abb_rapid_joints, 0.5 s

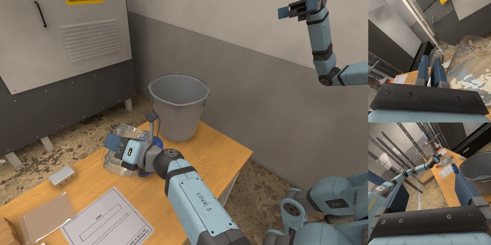R joints 49 30 -16 112 -78 64 2, 565 -162 598, 19 98 -7, 88 -20 -43, 94. L joints 41 68 -55 95 -27 -40 -124, 708 583 320, 96 29 -3, 18 -66 -73, 10. Torso joints 489. Camera 353 743 703, 46 -61 -65, -76 -65 8
T_ROB_R: MoveAbsJ [48.9,30.1,-16.5,112.0,-78.4,64.3,2.3], vmax, fine, tool0;
T_ROB_R: g_MoveTo 94.0;
T_ROB_L: MoveAbsJ [40.7,67.7,-54.7,94.6,-27.1,-40.2,-123.6], vmax, fine, tool0;
T_ROB_L: g_MoveTo 9.5;
Set_torso [488.9];

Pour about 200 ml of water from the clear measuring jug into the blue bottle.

T_ROB_R: MoveAbsJ [48.8,30.2,-16.4,112.1,-78.3,64.3,2.3], vmax, fine, tool0;
T_ROB_L: MoveAbsJ [41.6,67.9,-55.1,95.3,-26.2,-40.8,-125.9], vmax, fine, tool0;
T_ROB_L: g_MoveTo 0.0;
